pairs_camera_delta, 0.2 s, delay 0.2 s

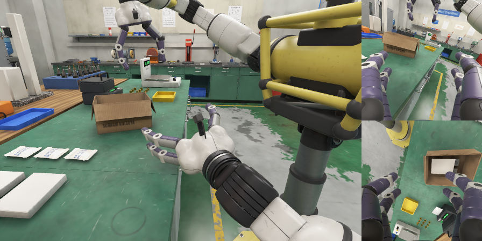R -174 -281 894, 17 89 42, -94 28 -22, 147, tips 30 -87 235, 29 86 236, -29 86 236, -29 -86 236. L 2 22 649, -36 -34 87, 91 -35 23, 202, tips 29 117 235, 29 -117 235, -29 -117 235, -29 116 234. Camera 376, 1 -93 -36

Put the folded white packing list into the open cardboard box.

R: position x=+59 y=-11 z=+18 rotation rx=-0.2 ry=+0.5 rz=-1.8 grip=+54 thumb thumb_x=+0 thumb_y=-29 thumb_z=-1 index index_x=+0 index_y=+31 index_z=-1 middle middle_x=+0 middle_y=+30 middle_z=-1 ring ring_x=+0 ring_y=-31 ring_z=-1 | L: position x=+0 y=+0 z=+0 rotation rx=+0.1 ry=+0.0 rz=+0.0 thumb thumb_x=+0 thumb_y=+0 thumb_z=+0 index index_x=+0 index_y=+0 index_z=+0 middle middle_x=+0 middle_y=+1 middle_z=+1 ring ring_x=+0 ring_y=+0 ring_z=+0
